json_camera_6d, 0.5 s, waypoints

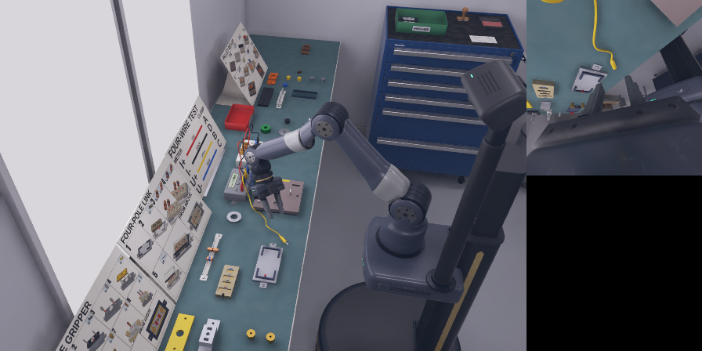R 45 135 1740, 31 94 14, 82 -34 47, 40. Base. Camera 1335, 0 -76 -65
{"arm": {"position": [0.045, 0.135, 1.740], "rotation": [-0.484, 0.032, 0.875, 0.819, -0.336, 0.465], "gripper": 0.040}, "base": [0.000, 0.000, 0.000]}

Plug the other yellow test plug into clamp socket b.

{"arm": {"position": [0.055, 0.174, 1.727], "rotation": [-0.365, 0.140, 0.920, 0.855, -0.342, 0.391], "gripper": 0.040}, "base": [0.000, 0.000, 0.000]}
